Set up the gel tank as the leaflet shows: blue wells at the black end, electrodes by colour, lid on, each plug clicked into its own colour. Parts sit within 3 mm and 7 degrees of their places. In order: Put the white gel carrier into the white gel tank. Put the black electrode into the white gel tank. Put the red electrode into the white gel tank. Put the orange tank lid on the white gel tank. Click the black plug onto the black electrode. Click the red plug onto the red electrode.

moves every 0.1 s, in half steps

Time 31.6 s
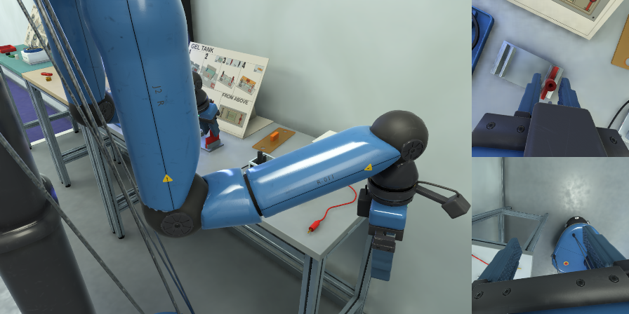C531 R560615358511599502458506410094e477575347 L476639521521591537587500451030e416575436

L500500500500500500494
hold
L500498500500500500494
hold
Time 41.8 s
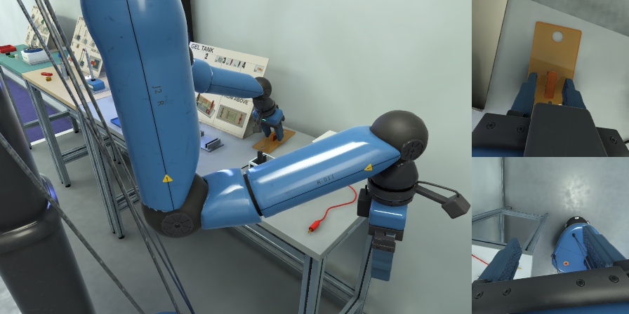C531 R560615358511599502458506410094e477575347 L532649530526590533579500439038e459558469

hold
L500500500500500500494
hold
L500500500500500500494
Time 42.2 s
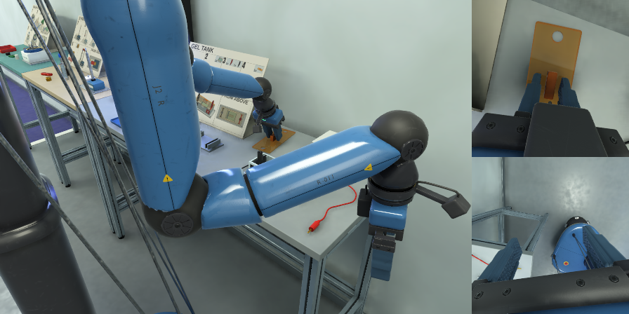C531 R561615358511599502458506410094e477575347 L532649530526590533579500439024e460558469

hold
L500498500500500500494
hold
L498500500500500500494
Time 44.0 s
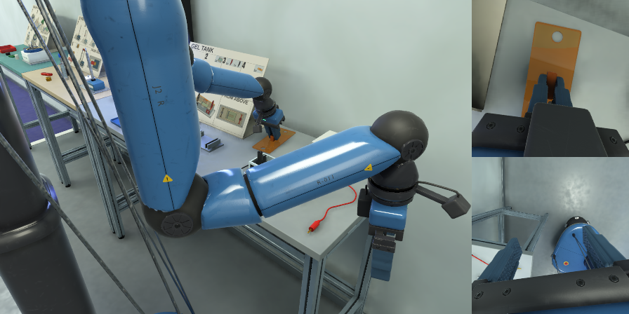C531 R561615358511599502458506410094e477575347 L532649530526591533579500439013e460558469

L500464498500504500500
L494452485500516500500
L489446474500528500500
L488448468500534500500
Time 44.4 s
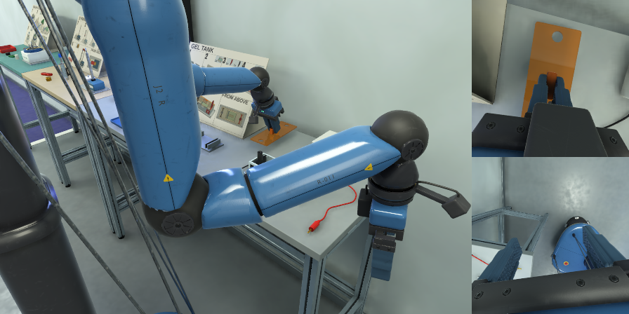C531 R561616358511599502458506410094e477575347 L531639527530591530572500430013e452564463

L487454466500536500500
L487458466500538500500
L489458466500538500500
L489458464500536500500
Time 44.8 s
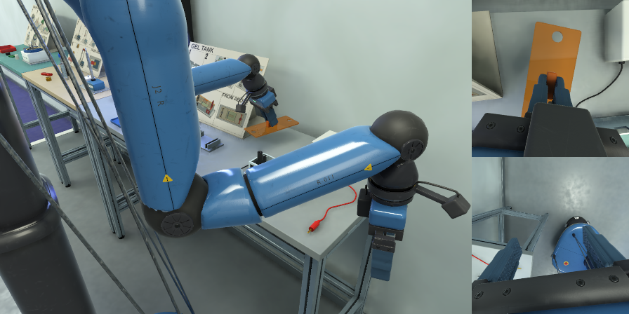C531 R560615358511599502458506410094e477575347 L528629519537591521549500413013e444569458

L488460462500536500500
L493470456500536500500
L497480449500536500500
L500486444500538500500
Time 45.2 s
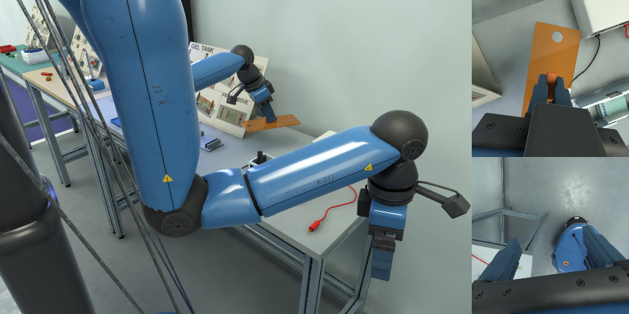C531 R560615358511599502458506410094e477575347 L526623510541591510523500403013e439571454

L500492442500538500500
L502494442500536500500
L501494440498536500500
L501492440498536500500
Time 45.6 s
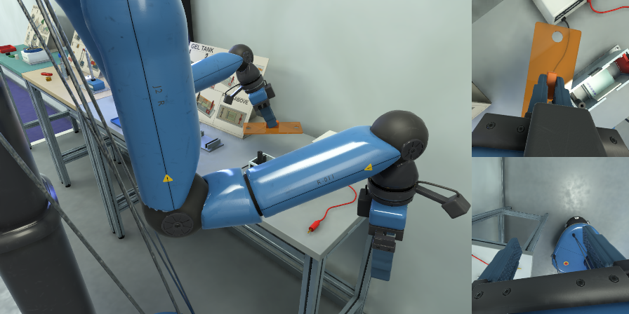C531 R561615358511599502458506410094e477575347 L526621496542591498495500400013e437572451

L501492440500536500500
L501494440500536500500
L499496440500536500500
L502496442498536499500
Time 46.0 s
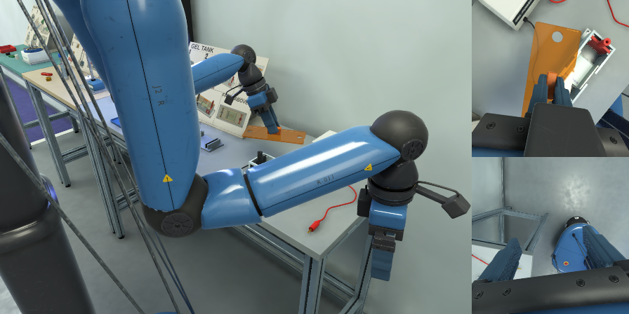C531 R560615358511599502458506410094e477575347 L526620483540591486467500406013e435573449

L502498442498536500500
L504504443500536500500
L505508445500536500500
L508520450500536500500
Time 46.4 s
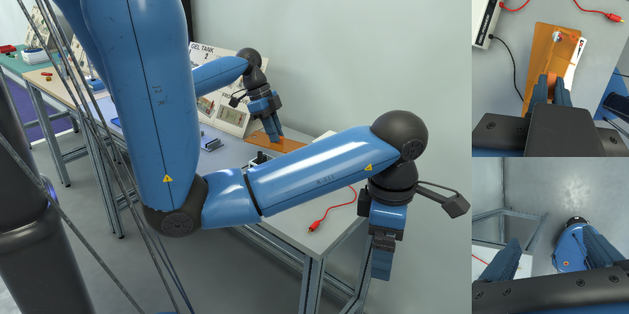C531 R560615358511599502458506410094e477575347 L527621470534591476442500418013e436573447

L510530458500532500500
L506534476500520500500
L501532489500508498500
L500518498
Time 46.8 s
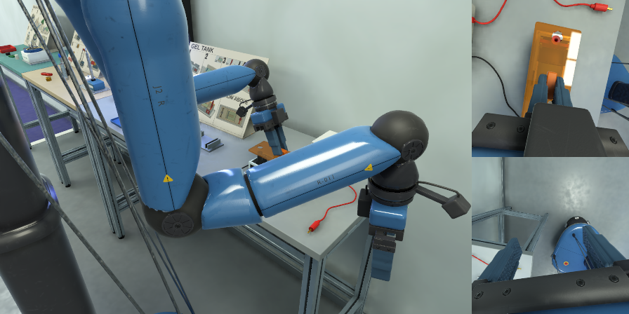C531 R561616358511599502458506410094e477575347 L528628464530591470429500429013e439572447

L498504500500500500500
hold
hold
L500504498505500495500
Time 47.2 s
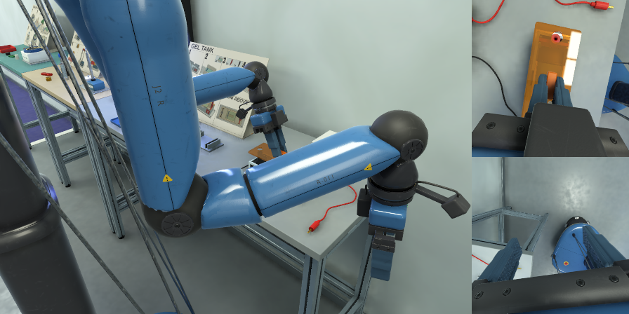C531 R560615358512599502458506410094e477575347 L528629464530591470429500429013e439572447

L497508497510500489500
L495506495512500489500
L497504497510500491500
L498506499505500495500
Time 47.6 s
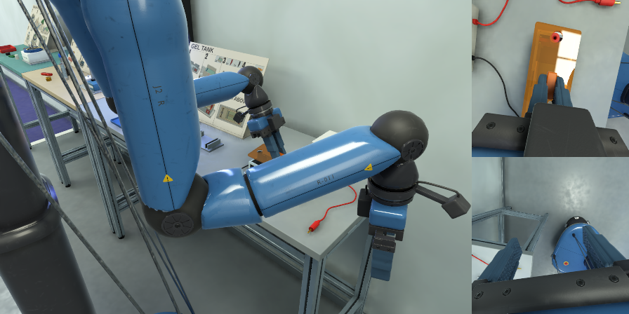C531 R560615358511599502458506410094e477575347 L528630463536590477429511430013e433574444

L500506500501500498500
L503504505
L506502507
L505504505499498502500
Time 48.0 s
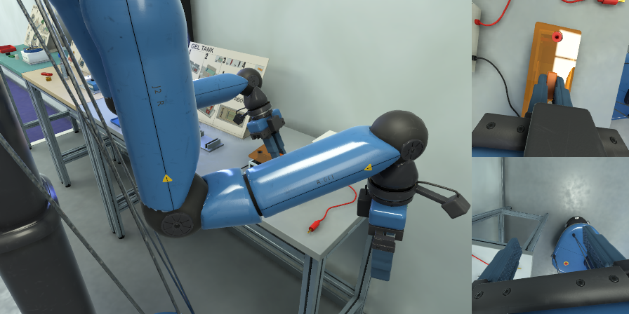C531 R560615358512599502458506410094e477575347 L528631464537590478430512430013e434573445

L502506501497498503500
L500510500493500506500
L500514500492500508500
L500514500492500508500
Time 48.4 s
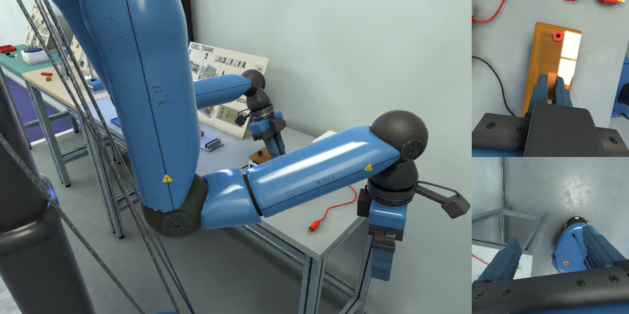C531 R560615358512599502458506410094e477575347 L528634464533590473429505429013e437573446

L498512500494500508500
L498510499495500505500
L500508498
L500504500
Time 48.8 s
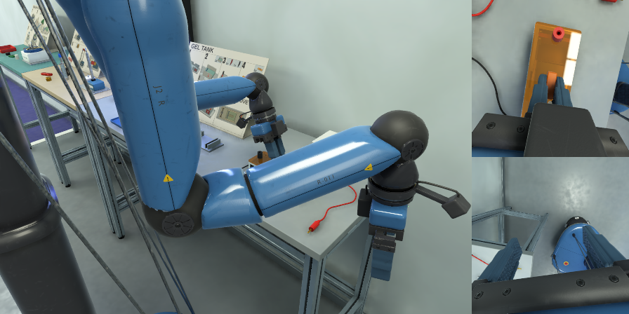C531 R561615358511599502458506410094e477575347 L528636464530591470429500429013e439572448

hold
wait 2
L500502500500500500521
hold
hold
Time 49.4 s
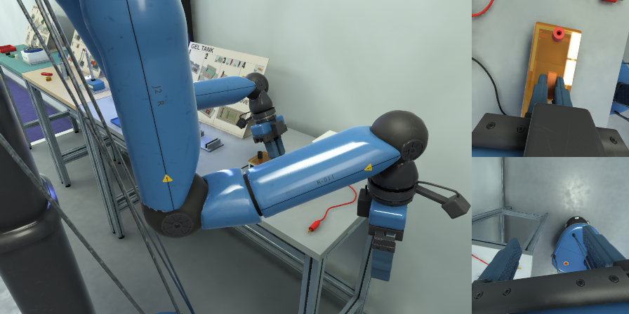C531 R560615358512599502458506410094e477575347 L528636464530591470429500429013e439572448

hold
hold
hold
hold
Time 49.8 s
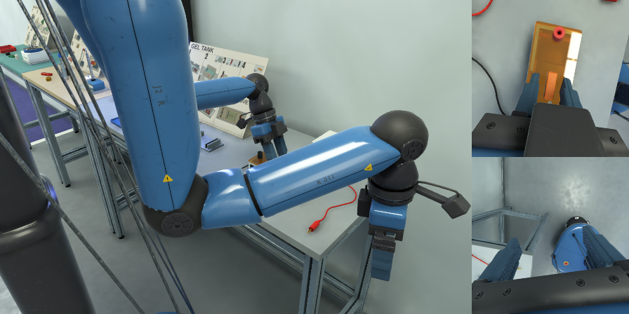C531 R561615358511599502458506410094e477575347 L528637464530591470429500429034e439572448

hold
L496490501
L493474506
L488460509501494504504
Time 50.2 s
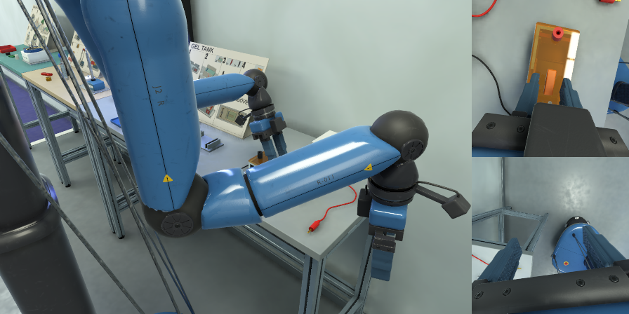C531 R561615358511599502458506410094e477575347 L527633465530591470430500429034e439572448

L480454509500486508500
L475460508499478511500
L473470507500470515500
L472478505500468516500
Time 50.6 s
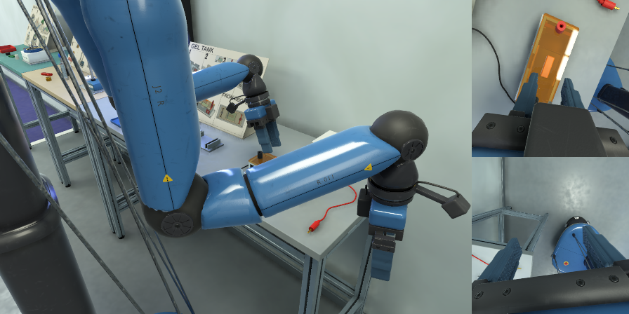C531 R560615358511599502458506410094e477575347 L522625467526593476445494416038e435573446

L470484504500470516500
L469486506500470516500
L467488507500468516500
L466490505502468516500
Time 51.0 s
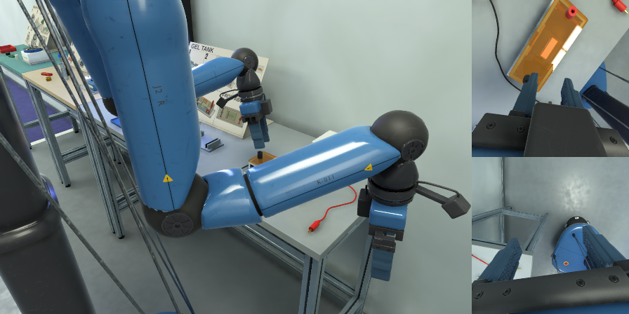C531 R561615358511599502458506410094e477575347 L515622468520596482468489406038e432574444

L464494505502468516500
L464498505500468515500
L464502505500470515500
L464506505500470516500
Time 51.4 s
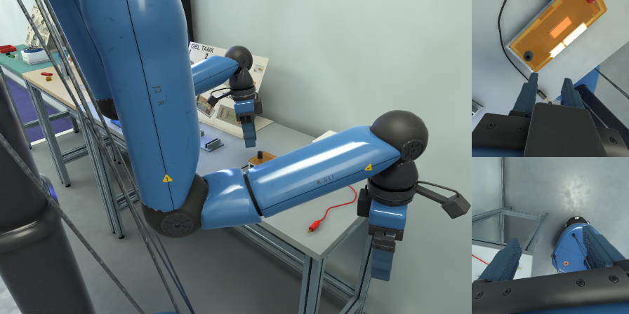C531 R560615358512599502458506410094e477575347 L507621469512598486493487401038e429574443

L466510505500468516500
L466514505500468516500
L466516505500470516500
L468518504500470516500
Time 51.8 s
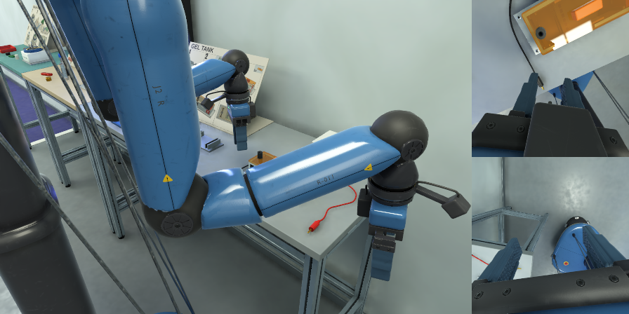C531 R560615358511599502458506410094e477575347 L499625470503599488519488403038e426575442

L470520504500468516500
L472520503502468516500
L474522503502468514500
L473524501500470515500
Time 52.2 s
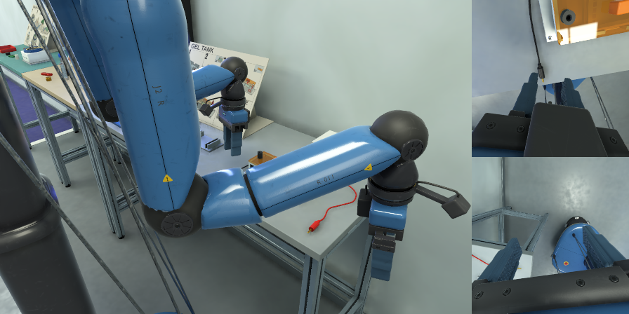C531 R561615358511599502458506410094e477575347 L493630471494599489544492411038e425575441

L474524503500470516500
L474526503500470516500
L475532500500470515500
L481534499501478510500
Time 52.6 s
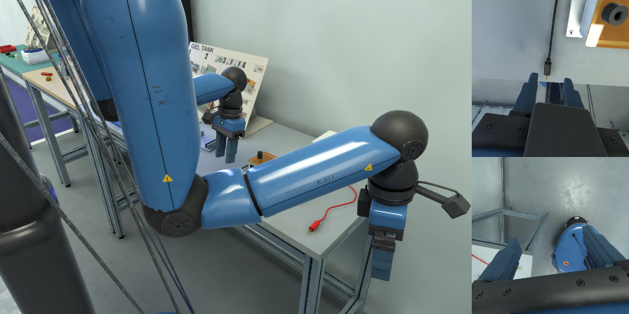C531 R561615358511599502458506410094e477575347 L487637471485598486564499423038e426575442

L489532497501488506500
L493524498
hold
L500502498
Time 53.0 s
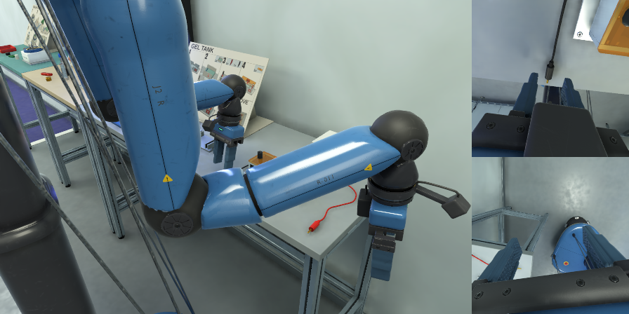C531 R560615358512599502458506410094e477575347 L486641471484598486566500425038e425575442

hold
L500500500
L498506500
L496518499
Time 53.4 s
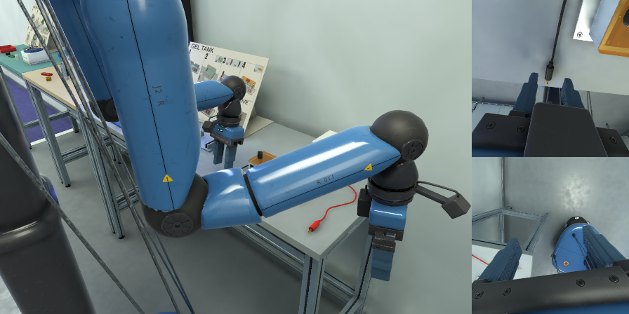C531 R560615358511599502458506410094e477575347 L486642471484598486566500425038e425575442

L495530495
L493536496
L493534496
L493530496
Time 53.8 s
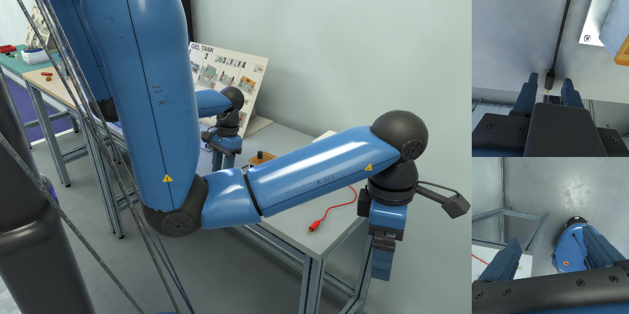C531 R560615358512599502458506410094e477575347 L484650470484598486566500425038e425575441

L495520497500500500462
L498510499
hold
hold
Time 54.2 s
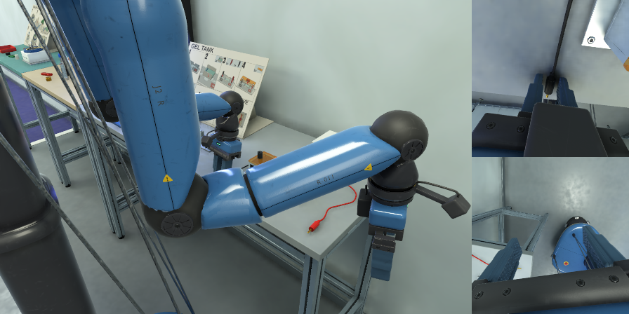C531 R560615358512599502458506410094e477575347 L484652470484598486566500425017e425575441

hold
hold
hold
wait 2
L504486501503500497500
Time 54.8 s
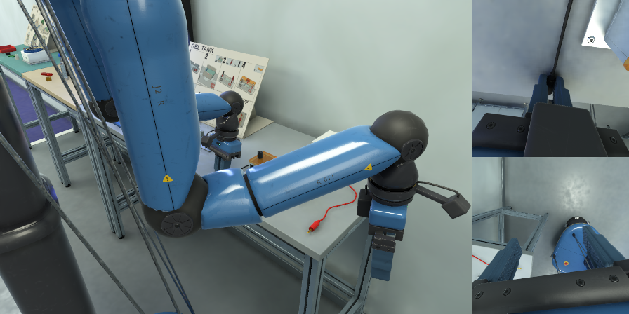C531 R561615358511599502458506410094e477575347 L484651470484598487566500425013e425575441

L506472500506500492500
L513470501513500484500
L519472501519500479500
L521472501525498475500
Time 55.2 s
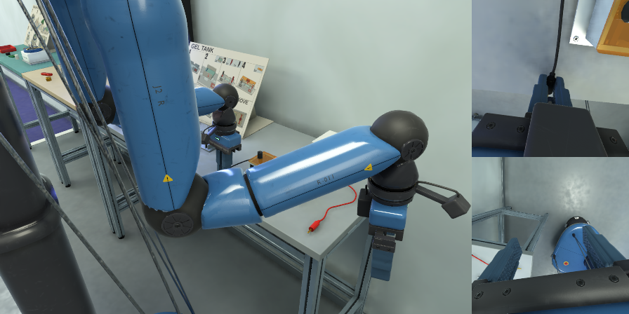C531 R561615358511599502458506410094e477575347 L487645470497600498566500425013e419575438

L518472499525498475500
L518470497524500473500
L515468496524500473500
L515468496524498473500
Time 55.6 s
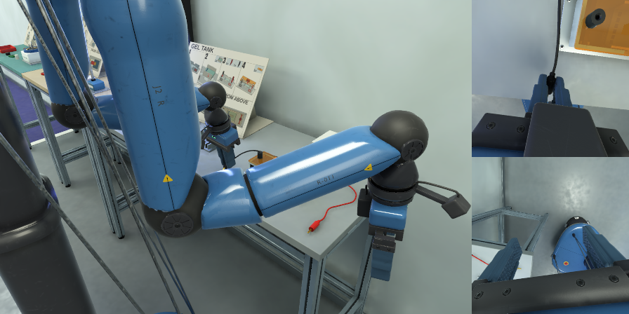C531 R561615358511599502458506410094e477575347 L491638469517597517567501426013e407575434

L515468496524498473500
L515468496526498473500
L516468498526498473500
L521468501524500473500
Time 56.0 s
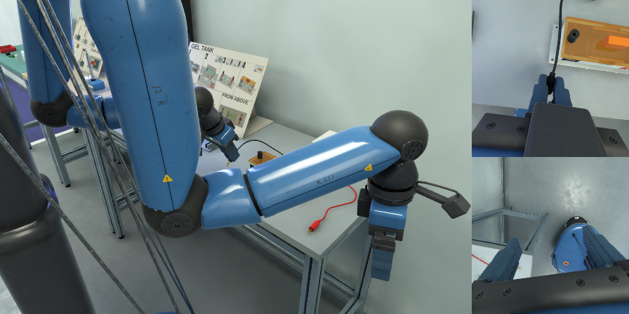C531 R560615358511599502458506410094e477575347 L495631469536586535568501427013e397573433

L524468504524500473500
L527472508525498475500
L530474511525498475500
L530478513524500473500
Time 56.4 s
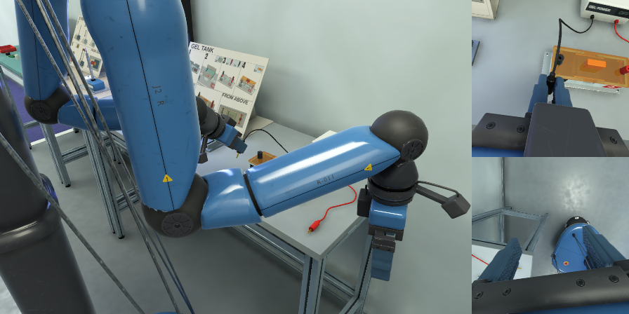C531 R560615358511599502458506410094e477575347 L501624471551569551569501428013e393572435

L531482515526500473500
L532486519526498473500
L532488521524498473500
L530490519525500475500
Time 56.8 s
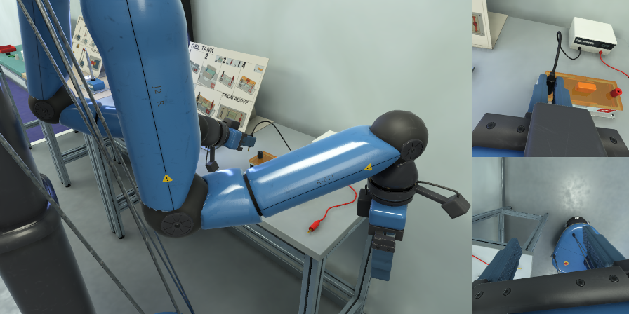C531 R560615358512599502458506410094e477575347 L508621475563547562570501429013e394573436

L530490519525500475500
L528494520525498475500
L525498518523498476500
L517512510514500484500
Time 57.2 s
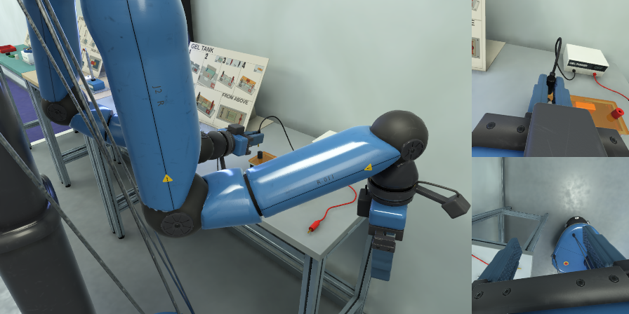C531 R560615358512599502458506410094e477575347 L514621478569523569570500429013e401574437

L507522504506500492500
L500516502
hold
hold
hold
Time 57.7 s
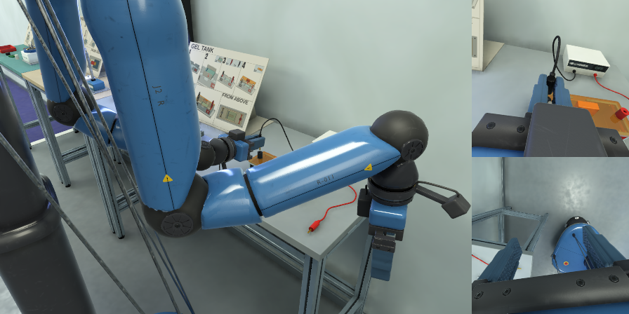C531 R560615358512599502458506410094e477575347 L515624479569521569571500429013e404574437

hold
L502502500
L502506500
L500506500
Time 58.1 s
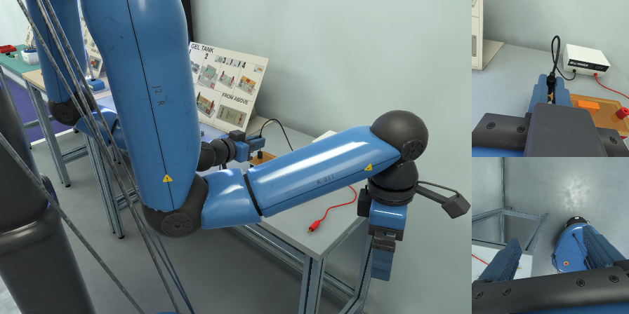C531 R561615358511599502458506410094e477575347 L515625479569521569571500429013e404574437

L500506500
L500508500
L500510500
L500510500
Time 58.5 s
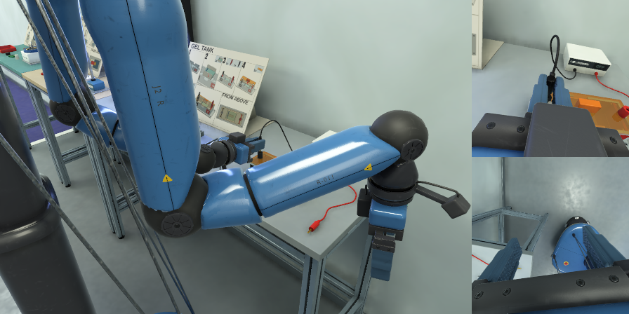C531 R560615358512599502458506410094e477575347 L515626479569520569571500429013e405575437

L500516500
L500518502
L500518502
L500516500
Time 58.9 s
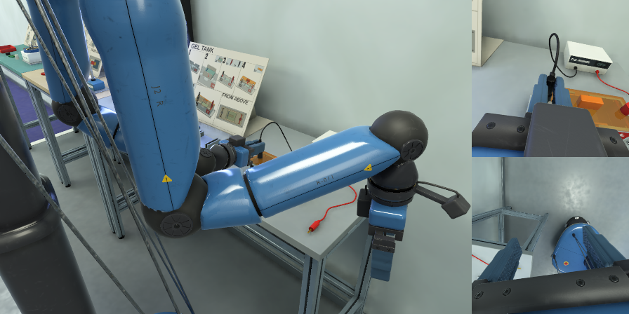C531 R560615358512599502458506410094e477575347 L515628478569520569571500429013e406575437

L500518502
L499522502499500502500
L500522502
L500516502
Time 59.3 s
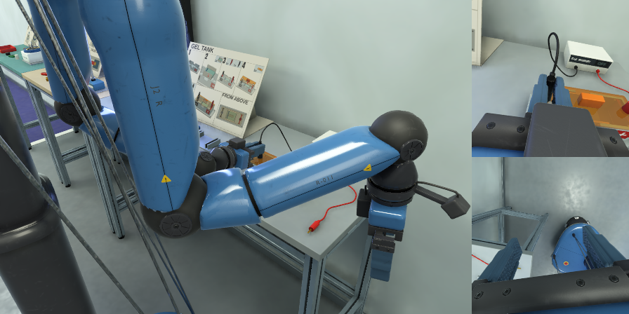C531 R560615358512599502458506410094e476575347 L515630478569519570571500429013e408575437

hold
L499510502
L499506502
hold
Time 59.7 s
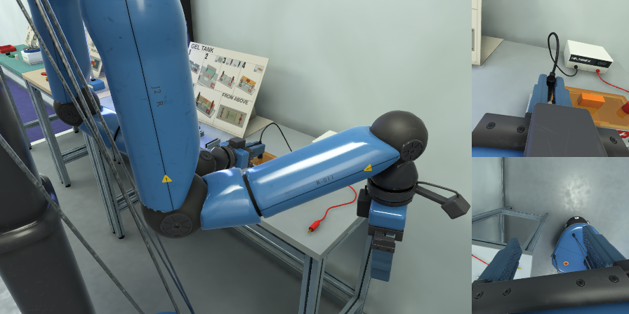C531 R560616358512599502458506410094e476575347 L515630478569520569571500429013e407575437

L500504502
hold
hold
L500504502498500500521
hold
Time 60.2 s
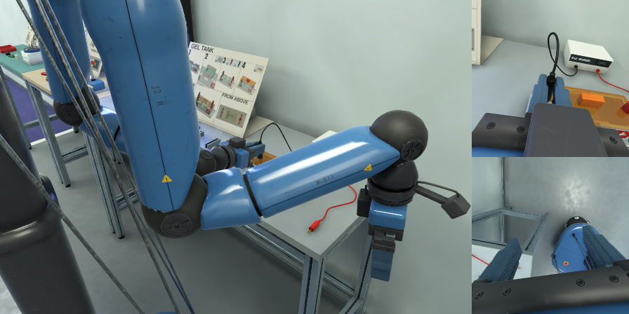C531 R560615358512599502458506410094e477575347 L515630478569520569571500429013e407575437

hold
hold
L500500500
hold
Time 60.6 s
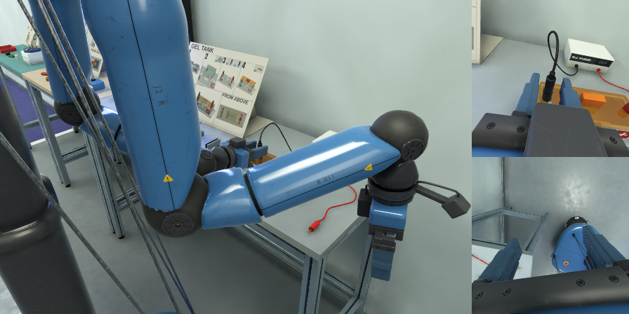C531 R561615358511599502458506410094e477575347 L515630479569521569571500429034e407575437

R499500502500504500460 L492498494
R497504511500510500460 L481494482
R495508522498520500460 L467486467
R493510531498530500500 L456476456
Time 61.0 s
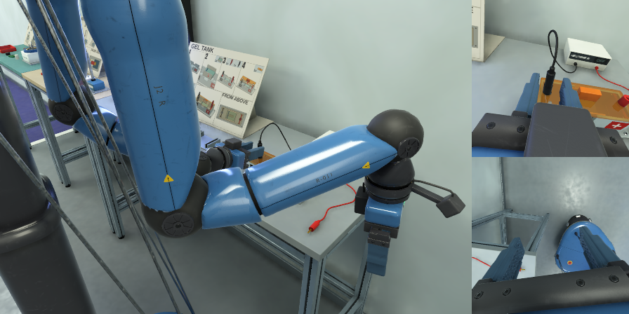C531 R560616361511599500450506413079e476575347 L511629475569521569571500429034e403574438

R492512535498534500460 L456470458
R491514537498536500500 L470474471
R493514537498536500500 L483484484
R493514537499536502500 L494492493
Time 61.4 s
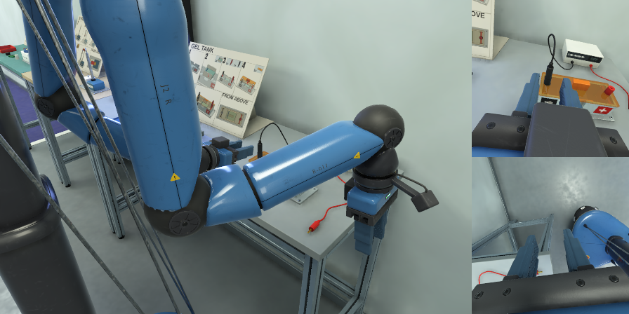C531 R558619369510599495429504430039e477575347 L504623468569521569571500429034e395573442

R493512537497536503500
R493512539496536501500
R491514537498536500500
R491514537498538500500 L500500500
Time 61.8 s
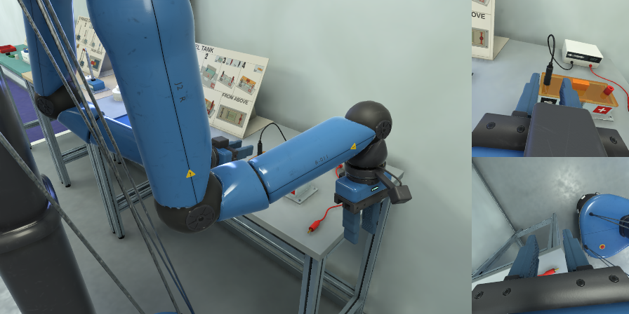C531 R557623377507599490412502453039e481575349 L504623467569521569571500429034e395573442

R491512537498538500500
R491512537498536500500
R492514539498536500500
R492514539499536502500
